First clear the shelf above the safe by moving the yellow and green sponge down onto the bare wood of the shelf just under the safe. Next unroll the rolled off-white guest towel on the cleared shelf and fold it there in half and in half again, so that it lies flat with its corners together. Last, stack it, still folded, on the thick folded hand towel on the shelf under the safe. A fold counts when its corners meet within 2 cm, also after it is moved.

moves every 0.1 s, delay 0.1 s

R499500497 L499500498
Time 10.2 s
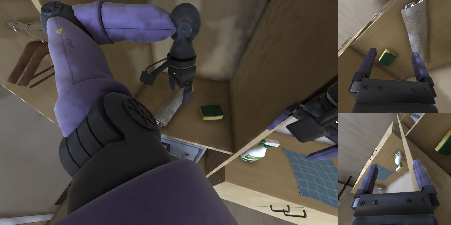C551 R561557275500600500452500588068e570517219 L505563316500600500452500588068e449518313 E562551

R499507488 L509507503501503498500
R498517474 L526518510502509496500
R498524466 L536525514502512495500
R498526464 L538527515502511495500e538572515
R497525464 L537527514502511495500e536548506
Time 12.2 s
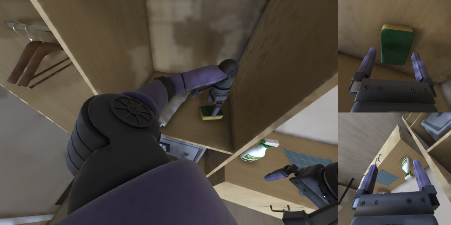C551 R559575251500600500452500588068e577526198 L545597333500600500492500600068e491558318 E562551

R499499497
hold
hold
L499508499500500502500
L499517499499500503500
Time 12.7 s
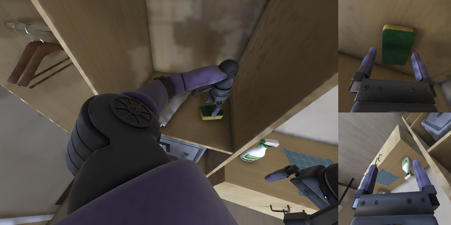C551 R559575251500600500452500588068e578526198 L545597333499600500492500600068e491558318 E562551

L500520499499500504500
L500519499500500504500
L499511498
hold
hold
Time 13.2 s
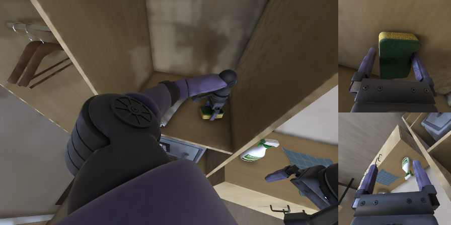C551 R559575251500600500452500588068e578526198 L545606334493600500491500600068e494561316 E562551

hold
L499500497499500500497
hold
hold
L499500497500500500497
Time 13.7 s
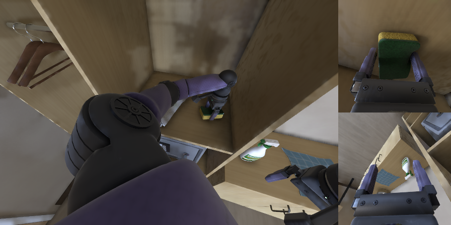C551 R559575251500600500452500588068e578526198 L545606334493600499491500600065e494561316 E562551

hold
L499499497500500500497
hold
L499500497499501500497
hold
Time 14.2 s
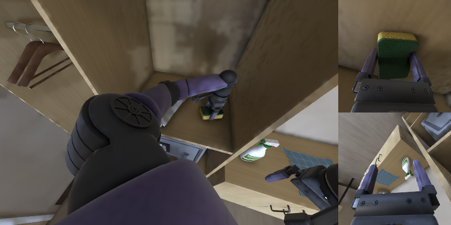C551 R559575251500600500452500588068e578526198 L545606334493600500492499600058e494561316 E562551

L499500496499500500497
hold
L499500497500500499497
hold
L499499497499500500497
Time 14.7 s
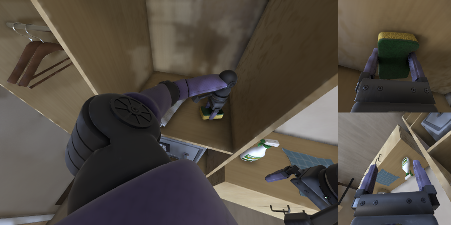C551 R559575251500600500452500588068e578526198 L545606334493600500492499600055e494561316 E562551

hold
L499500497500500500497
hold
L498500497499500500497
hold
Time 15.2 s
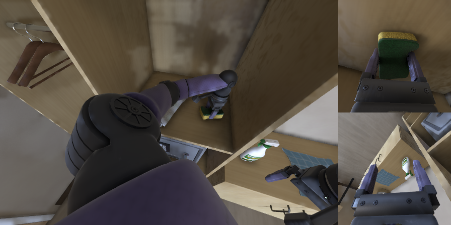C551 R559575251500600500452500588068e578526198 L545606334493600500492499600050e494561316 E562551

L499500497499500500497
hold
L499500496500500499497
hold
L499501497499500500497
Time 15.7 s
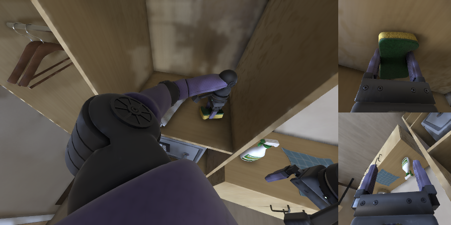C551 R559575251500600500452500588068e578526198 L545606334493600500492499600047e494561316 E562551

hold
hold
L499500497500500500497
R497501498501500502500
R490505498502501507500e500502498
R482509497503502514500e500504496
